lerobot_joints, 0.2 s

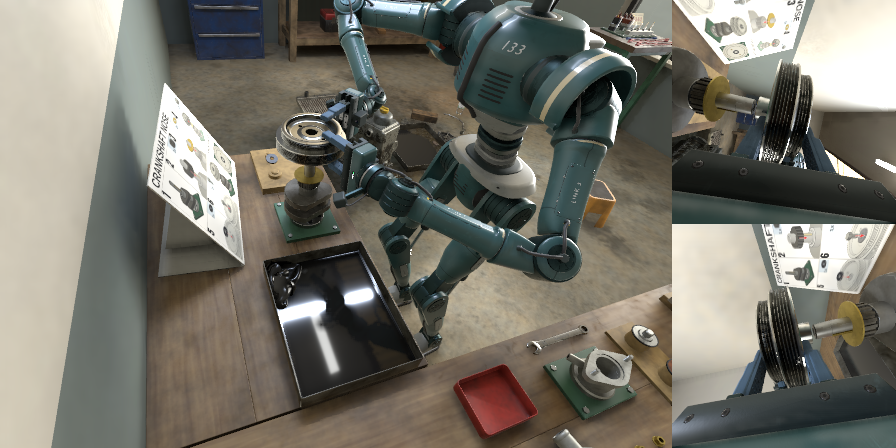R joints 90 41 -125 125 -39 -61 33, 486 -40 266, 83 56 -1, -1 0 -100, 47. L joints 32 40 -43 103 -59 28 22, 509 39 265, 38 -93 0, 1 0 100, 47. Torso joints 453. Base. Camera 766 667 699, -31 -64 -70, -93 34 11
{"right_j1.pos": 89.7, "right_j2.pos": 40.6, "right_j3.pos": -125.0, "right_j4.pos": 125.4, "right_j5.pos": -39.3, "right_j6.pos": -60.6, "right_j7.pos": 32.5, "right_grip.pos": 43, "left_j1.pos": 32.4, "left_j2.pos": 39.7, "left_j3.pos": -42.7, "left_j4.pos": 102.9, "left_j5.pos": -58.8, "left_j6.pos": 28.1, "left_j7.pos": 22.0, "left_grip.pos": 43, "t1.pos": 453.2, "forward.pos": 0.0, "left.pos": 0.0, "turn_left.pos": 0.0}

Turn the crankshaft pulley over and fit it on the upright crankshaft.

{"right_j1.pos": 89.6, "right_j2.pos": 40.7, "right_j3.pos": -125.0, "right_j4.pos": 125.8, "right_j5.pos": -39.8, "right_j6.pos": -61.2, "right_j7.pos": 32.1, "right_grip.pos": 34, "left_j1.pos": 31.8, "left_j2.pos": 39.5, "left_j3.pos": -42.0, "left_j4.pos": 103.2, "left_j5.pos": -58.6, "left_j6.pos": 28.2, "left_j7.pos": 20.6, "left_grip.pos": 34, "t1.pos": 454.0, "forward.pos": 0.0, "left.pos": 0.0, "turn_left.pos": 0.0}
